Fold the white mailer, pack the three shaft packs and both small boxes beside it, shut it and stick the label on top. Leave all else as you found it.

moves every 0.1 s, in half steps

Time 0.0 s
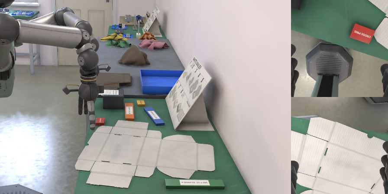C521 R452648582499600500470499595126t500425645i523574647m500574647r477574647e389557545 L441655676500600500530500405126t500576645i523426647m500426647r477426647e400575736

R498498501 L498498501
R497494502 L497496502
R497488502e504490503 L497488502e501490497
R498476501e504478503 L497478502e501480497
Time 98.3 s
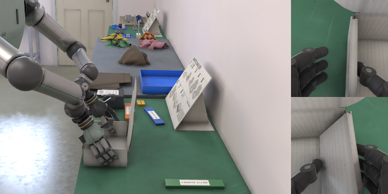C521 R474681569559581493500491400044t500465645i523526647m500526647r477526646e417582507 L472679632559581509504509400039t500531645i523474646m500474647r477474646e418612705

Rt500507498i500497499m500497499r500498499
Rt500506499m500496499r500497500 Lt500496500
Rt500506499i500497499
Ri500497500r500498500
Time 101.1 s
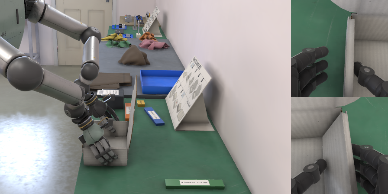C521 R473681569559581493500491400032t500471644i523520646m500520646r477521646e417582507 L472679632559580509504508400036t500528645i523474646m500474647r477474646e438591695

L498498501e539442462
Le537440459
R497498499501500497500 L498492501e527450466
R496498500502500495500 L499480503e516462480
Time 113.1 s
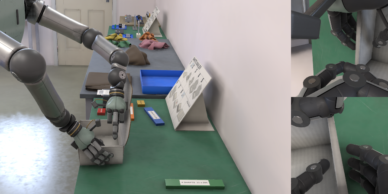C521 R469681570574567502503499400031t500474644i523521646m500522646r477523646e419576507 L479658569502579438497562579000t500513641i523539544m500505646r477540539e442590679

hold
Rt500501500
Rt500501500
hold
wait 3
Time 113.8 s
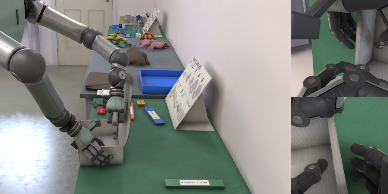C521 R469681570574567502503499400035t500472645i523525646m500525647r477526647e419576507 L479658569502579438497562579000t500513641i523539544m500505646r477540539e442590679

L498492513
L496486525
L489476543502502499500
L482470558505504497500
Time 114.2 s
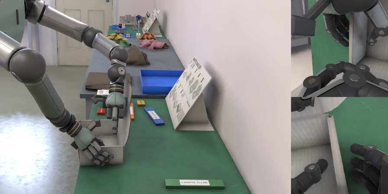C521 R469681570574567502503499400035t500472645i523525646m500525647r477526647e419576507 L478655576502579439498561579000t500513641i523539544m500505646r477540539e442589684

L471468567513510490500e500470553
L457474570520518487500e504462544
L448480571527526483500e506458536
R497498499 L443486571531534478500
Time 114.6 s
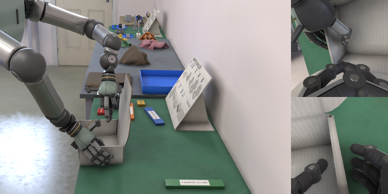C521 R469681570574567502503499400035t500472645i523525646m500525647r477526647e419575508 L468650592504588452517547587000t500513641i523539544m500505646r477540539e442582695

R498486501 L446496572532552475500
R498472501 L447508573534570474500
R498450501501498502500 L453518575535582476500
R497434499500496504500 L460522573532584480500e514450497
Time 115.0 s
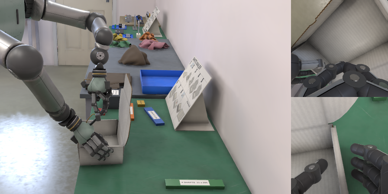C521 R469673570573568503504500400035t500472645i523525646m500525647r477526647e418572504 L458652608502596473567519572000t500513641i523539544m500505646r477540539e444574699

R490436499500492516500 L471524571529576486500e513448495
R482448496500488528500 L478526567527566492500e512450493
R483464494509506536500 L486528565525558495500e510462490
R488476495522534540500 L492526564523552496500e507476492
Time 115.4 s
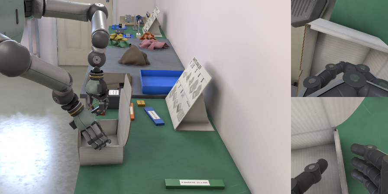C521 R466664569558581507503506400035t500472645i523525646m500525647r477526647e412567496 L455658623500600491594503533000t500513641i523539544m500505646r477540539e446564698

R491484496530560541500 L494522554518540499500
R493488499534580540500 L495516540513528499500
R494494501534590540500 L497508523508516498500e504488491
R495500503529598543500 L498502508503508498500
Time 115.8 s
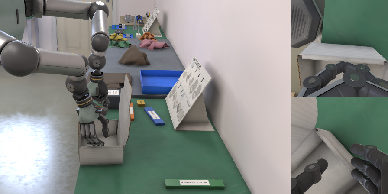C521 R465662569533594502443522421035t500472645i523526646m500526647r477526647e416569500 L454662631500600500599500515000t500513641i523539544m500505646r477540539e446562698

R495504503522598543500e540494555
R497506504515596542500e546470561 L498500501
R499504503509584536500e540462555
R498502501506560527500e527474540
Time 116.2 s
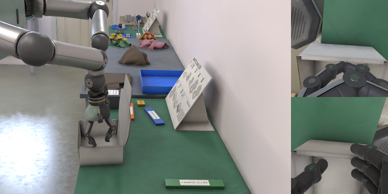C521 R464664569505600499403504475035t500472645i523526646m500526647r477526647e424564511 L454662631500600500599500515000t500513641i523539544m500505646r477540539e447561697

R497502499503534514500
R499500498501514506500
hold
R498498501
hold
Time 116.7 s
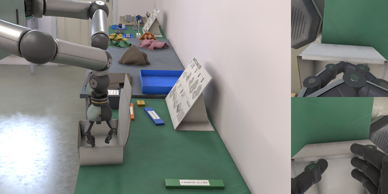C521 R464664569500600500401500485035t500472645i523526646m500526647r477526647e426563513 L454662631500600500599500515000t500513641i523539544m500505646r477540539e447561697

R498504501 L498506501
R499516498 L496518500
R499524498 L496526500
R499522498 L497524502
